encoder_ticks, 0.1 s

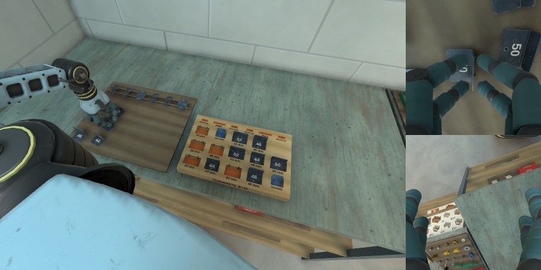R joints 104 90 -75 123 106 -114 -54, 332 -370 323, 0 0 -100, 0 100 0, 112, tips 19 -66 131, 19 66 131, -19 66 131, -19 -66 131. L joints 93 113 -117 97 -93 62 -13, 267 595 38, 7 0 -100, 100 3 7, 9, tips 18 11 131, 19 -14 131, -19 -13 131, -19 13 131. Torso joints 713. Base. Head 36 56. Camera 109 43 601, 45 33 -83, 59 -81 0
3227,3077,1194,3448,3259,754,1434,112,19,-66,131,19,66,131,-19,66,131,-19,-66,131,3109,3329,714,3153,984,2754,1903,9,18,11,131,19,-14,131,-19,-13,131,-19,13,131,713,0,0,2048,2458,2684

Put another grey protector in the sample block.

3227,3077,1194,3448,3259,754,1434,112,19,-66,131,19,66,131,-19,66,131,-19,-66,131,3108,3327,709,3151,985,2747,1903,0,18,5,131,19,-10,131,-19,-8,131,-19,8,131,713,0,0,2048,2457,2684
